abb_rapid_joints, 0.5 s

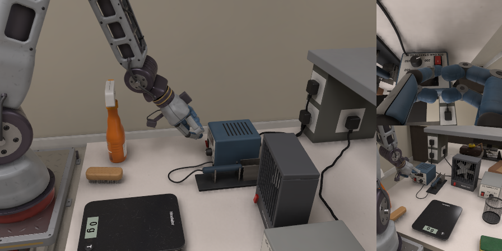R joints -26 20 141 42 -21 -110, 771 157 68, 62 3 -79, -2 100 2, 0, tips 1 0 146, 18 11 108, -18 11 108, -18 -11 108. Torso joints 341. Camera 608 -649 567, 14 86 -50, 99 -16 1
MoveAbsJ [-25.6,19.8,140.5,41.9,-21.2,-109.7], vmax, fine, tool0;
g_MoveTo 0.0;
Set_thumb [0.7,0.1,146.3];
Set_index [18.4,11.2,108.0];
Set_middle [-18.4,11.3,108.1];
Set_ring [-18.4,-11.3,108.2];
Set_torso [341.2];

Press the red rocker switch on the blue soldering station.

MoveAbsJ [-25.7,20.1,140.6,41.1,-21.5,-108.8], vmax, fine, tool0;
Set_thumb [0.7,0.0,146.3];
Set_index [18.4,11.5,108.2];
Set_middle [-18.4,11.4,108.1];
Set_ring [-18.4,-11.4,108.1];
